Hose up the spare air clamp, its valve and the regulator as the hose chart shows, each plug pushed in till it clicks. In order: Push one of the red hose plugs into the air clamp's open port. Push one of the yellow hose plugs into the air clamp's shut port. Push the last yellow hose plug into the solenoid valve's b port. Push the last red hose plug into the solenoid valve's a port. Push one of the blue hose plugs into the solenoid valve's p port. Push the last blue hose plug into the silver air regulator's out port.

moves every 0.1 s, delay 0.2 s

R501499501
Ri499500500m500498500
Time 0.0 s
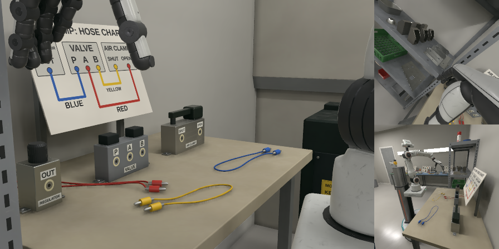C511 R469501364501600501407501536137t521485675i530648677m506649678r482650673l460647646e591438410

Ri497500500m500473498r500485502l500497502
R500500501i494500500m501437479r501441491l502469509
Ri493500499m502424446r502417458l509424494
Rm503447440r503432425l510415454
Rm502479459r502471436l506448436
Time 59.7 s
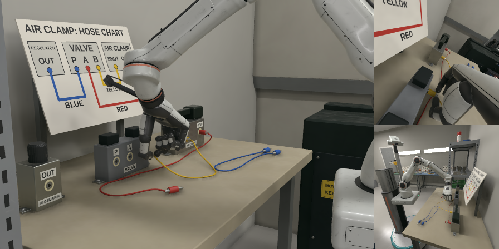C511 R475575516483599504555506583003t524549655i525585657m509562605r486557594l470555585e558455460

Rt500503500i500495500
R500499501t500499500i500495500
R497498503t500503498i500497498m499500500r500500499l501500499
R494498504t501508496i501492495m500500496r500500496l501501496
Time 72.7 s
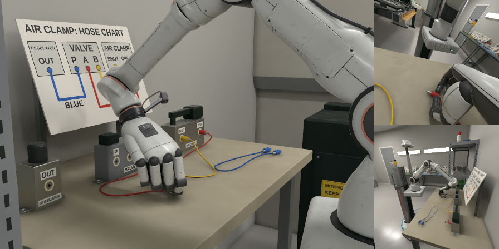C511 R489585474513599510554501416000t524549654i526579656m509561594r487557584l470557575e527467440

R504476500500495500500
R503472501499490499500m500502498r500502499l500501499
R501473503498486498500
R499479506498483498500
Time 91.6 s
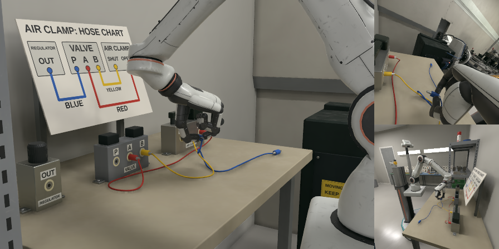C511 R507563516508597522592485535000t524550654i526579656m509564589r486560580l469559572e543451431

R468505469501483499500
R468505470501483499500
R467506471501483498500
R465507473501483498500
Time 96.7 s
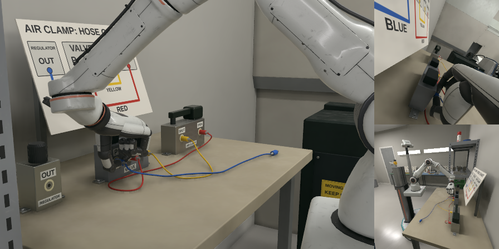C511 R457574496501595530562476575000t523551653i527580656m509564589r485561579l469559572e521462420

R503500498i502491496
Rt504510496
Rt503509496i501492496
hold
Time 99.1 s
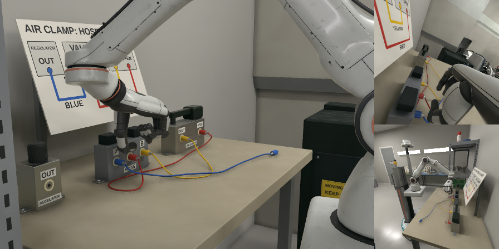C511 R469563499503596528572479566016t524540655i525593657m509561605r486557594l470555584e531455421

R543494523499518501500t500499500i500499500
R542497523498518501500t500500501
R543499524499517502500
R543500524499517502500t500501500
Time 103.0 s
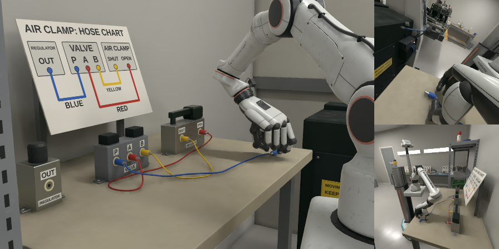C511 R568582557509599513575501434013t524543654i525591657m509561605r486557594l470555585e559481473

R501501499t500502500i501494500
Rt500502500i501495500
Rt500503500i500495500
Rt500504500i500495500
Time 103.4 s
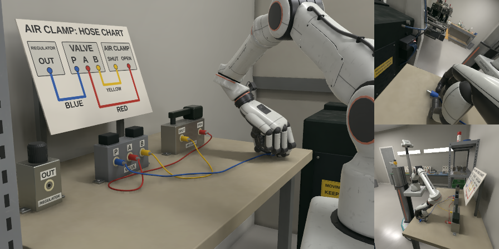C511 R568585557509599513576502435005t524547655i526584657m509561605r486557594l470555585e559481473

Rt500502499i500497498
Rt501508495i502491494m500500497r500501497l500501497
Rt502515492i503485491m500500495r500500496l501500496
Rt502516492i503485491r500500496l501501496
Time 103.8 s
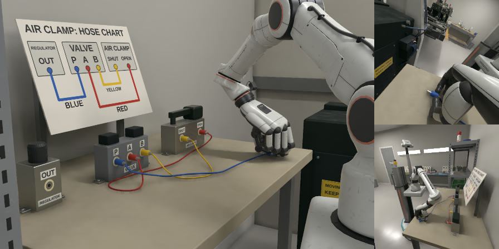C511 R569585557509599513576502435002t524548655i526581657m509561605r486557594l470555585e559481473

Rt502517493i503484492m500500495r500500496l501501496
R500498499m500500496r500500496
R500495499m500500496r500501496l500501497
R500489498m500500496r500501496l500501497
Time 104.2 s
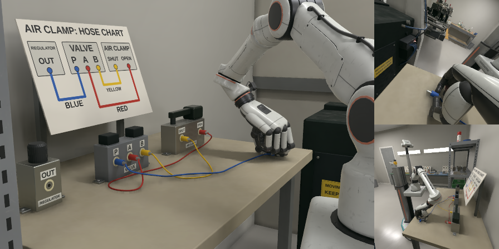C511 R569585557509599513576502435000t524549653i526579655m509562600r486557589l470556580e559481473

R499480495500499500500m500500496r500501496l500501497
R497472491500496500500m500500496r500501496l500501497
R489467482501492501500m500501496r500501497l500501497
R480466473501489501500
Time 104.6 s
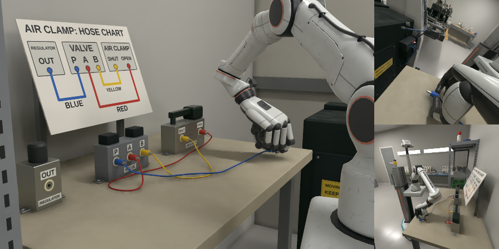C511 R568582557509599513576502435000t524549654i526579656m509562594r486558584l470558576e560479472

R473472466501487501500m500502498r499502498l500501499
R468480463501486501500
R466486462500486501500
R465489463500486502500
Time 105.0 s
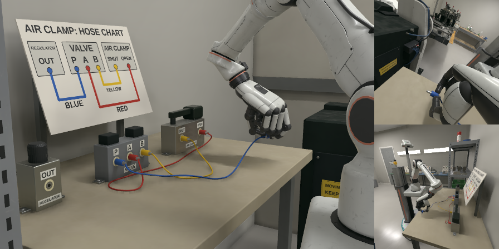C511 R560567546505598517585505448000t524550654i526579656m509563590r486559580l469559573e559463458

R464493464500486502500
R462495463500485502500
R463497462499486502500
R464498461499486503500
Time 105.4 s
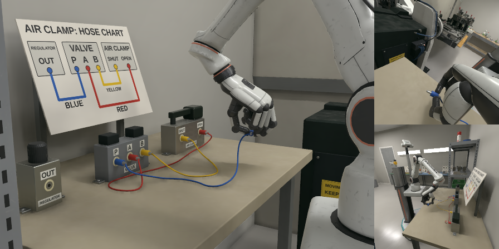C511 R544563531499598519594507468001t524550654i526579656m509564589r485560580l469560572e556452442

R464498462499486503500
R463497462499486503500
R463498462499486503500
R464500463500486503500
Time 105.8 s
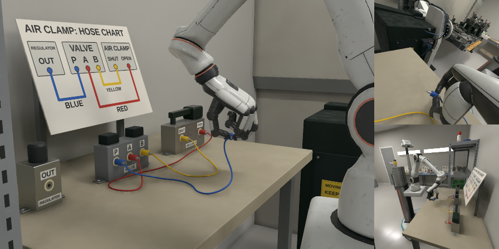C511 R527562514492598518599510489001t524550654i526579656m509564589r485560580l469560572e556446430

R464501463499486503500
R464502464499486503500
R463503464499486503500
R464503464498486503500
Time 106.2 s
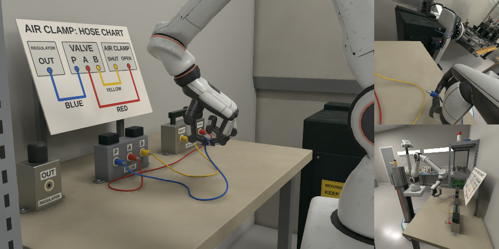C511 R510562498486598516599513510001t524550654i526579656m509564589r485560580l469560572e555443420

R463501464498485503500
R463500465498485503500
R463502465498486503500
R462503465498486503500
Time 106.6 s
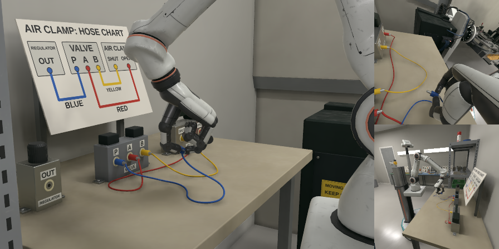C511 R494563481480597511594516531001t524550654i526579656m509564589r485560580l469560572e554442414

R462503466498486502500
R461502467498485503500
R460503468498485503500
R459505470498485503500
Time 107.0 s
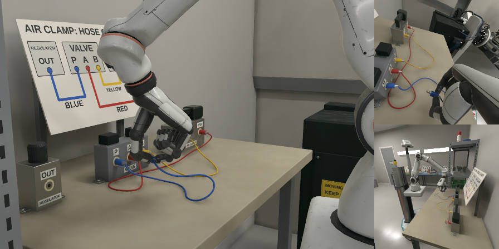C511 R479564467476597505586519547001t524550654i526579656m509564589r485560580l469560572e550443410

R458507472497485503500
R459508473497486502500
R459509478498486502500
R460511483498487503500
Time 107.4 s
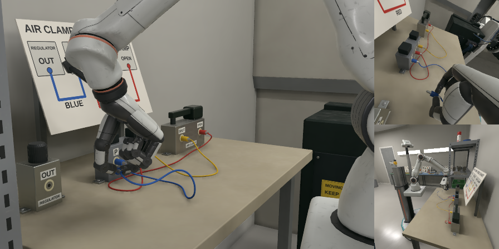C511 R459567451473596497571522567001t524550654i526579656m509564589r485560580l469560572e543445407

R466510491498490503500
R474508498498492502500
R482506503499494502500
R490504505
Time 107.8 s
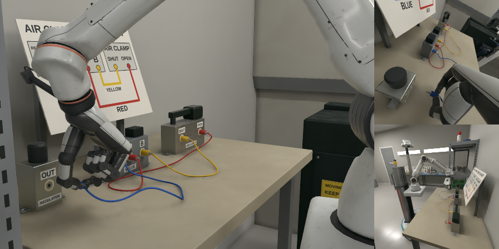C511 R442572443473596490558525578001t524550654i526579656m509564589r485560580l469560572e534450406

R495502504
R499500502
hold
hold
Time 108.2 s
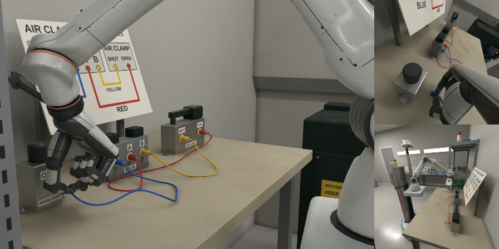C511 R436574443473595487553526581001t524550654i526579656m509564589r485560580l469560572e530453407

hold
hold
R501499501
R502499501t503517492i503485492r500501499
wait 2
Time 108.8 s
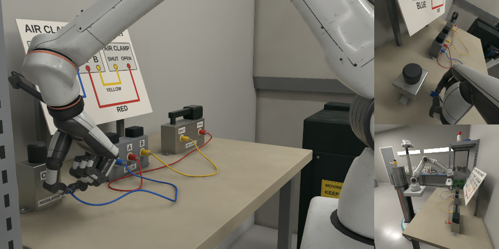C511 R436574443472595487553526580001t524550654i526579656m509564589r485560580l469560572e530453407

hold
R500500501499500499500
R499500503498502498500
R497499504
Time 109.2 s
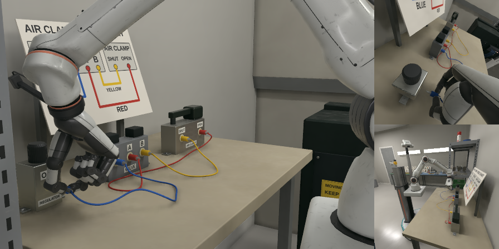C511 R436574444472595487553526580001t524550654i527580656m509564589r486561579l469560572e530453407

R495499505499502499500
R494499505
R493500505
R494499505
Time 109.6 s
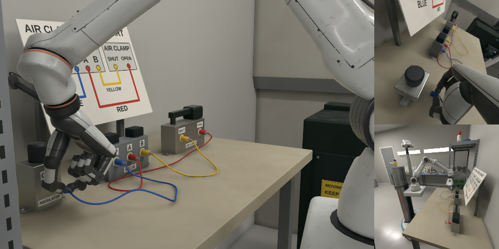C511 R435574445474596486555527579001t524550654i527580656m509564589r486561579l469560572e528455408

R495499504
R496498503
hold
R500499501
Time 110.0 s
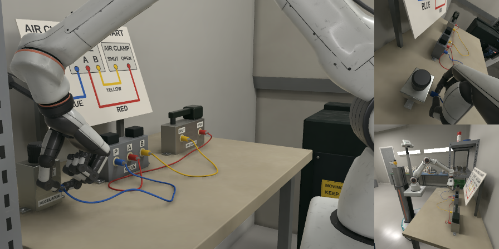C511 R432574447474596486556527578001t524550654i527580656m509564589r486561579l469560572e525457409

hold
hold
R498499502
R494499503500501500500
R493499504500502500500
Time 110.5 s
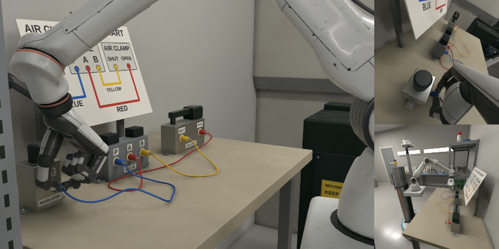C511 R431574447474596486556527578001t524550654i527580656m509564589r486561579l469560572e525457410

R494499503499503499500
R495498502
R495498502500501500500
R495498503t505516492
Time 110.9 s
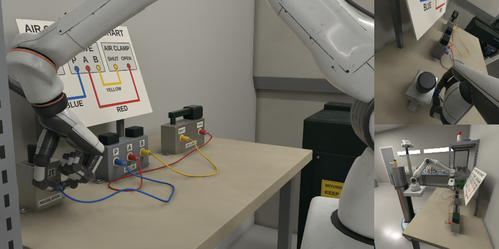C511 R429574448475596486559527576000t523550654i527580656m509564589r486561579l469560572e523459410

R495498503
R496499503
R496499503
R495498503
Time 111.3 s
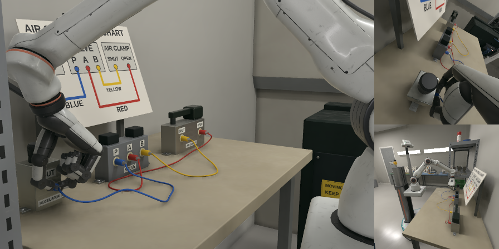C511 R428574449475596487560526576000t523550654i526580656m509564589r486561579l469560572e522460410

R494498503
Rt504515493i503483491
hold
hold
hold
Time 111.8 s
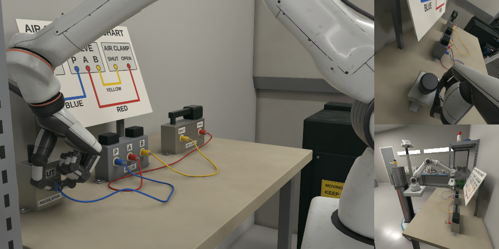C511 R428574449474596487560526575000t522551653i527580657m509564589r486561579l469560572e521460411

R497499502t505513494i499486492
R499499501t504511495i498488493
R501499499t505510496i499489494
R503499498t505509496i501490495
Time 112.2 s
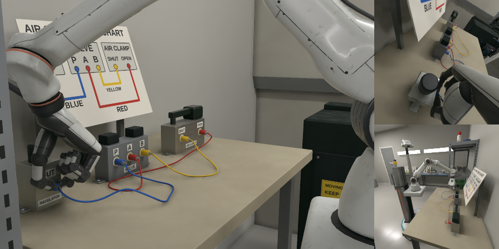C511 R428574449474596487560526575000t522551653i529579656m509564589r486561579l469560572e521460411

R504499497i502491495
Rt504509497
Ri501492496
Rt503509496
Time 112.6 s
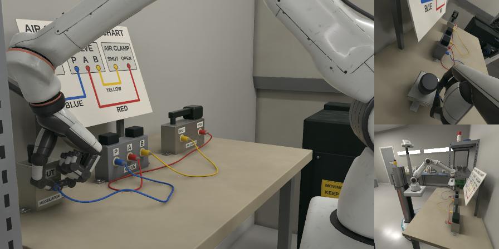C511 R428574449474596487560527576001t522550654i526579656m509564589r486561579l469560572e522459410

hold
Rt501504498i501496498
Rt499500500i501500500
Rt500499500i500501500
R502499498t500498500i500501500
Rt500498500i499502500
Rt500497500i500502500
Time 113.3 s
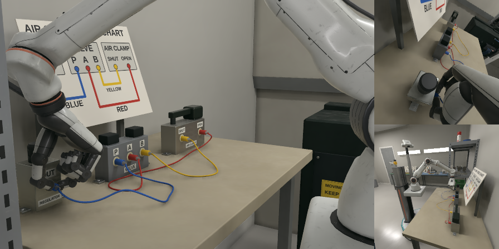C511 R428574449474596487560526576003t523548654i526581657m509564589r486561579l469560572e522459410

Rt500492500i498510499m500499506r500500504l501497503
Ri498513499m500499508r500498505l500498504
R502499500t501496500i499510500m500500508r500497510l501497508
R503498500i500503501m500500508l501499505
